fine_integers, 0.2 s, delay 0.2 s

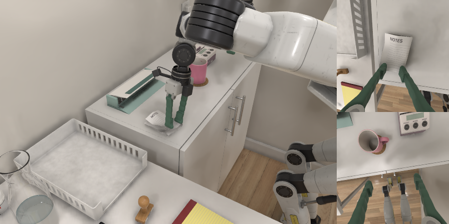R 511 -45 983, 0 0 -100, 0 -100 0, 124. L 566 372 840, 2 19 -98, -15 -97 -19, 38. Camera 170 1057 1469, 42 -68 -60, -85 -52 0
51104,-4480,98289,-31402,2,-7,12400,56560,37198,83965,-29409,2207,-90,3827

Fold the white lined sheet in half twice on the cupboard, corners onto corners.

51054,-4414,98309,-31416,5,-11,12400,56784,38505,81915,-31122,2317,-32,3776
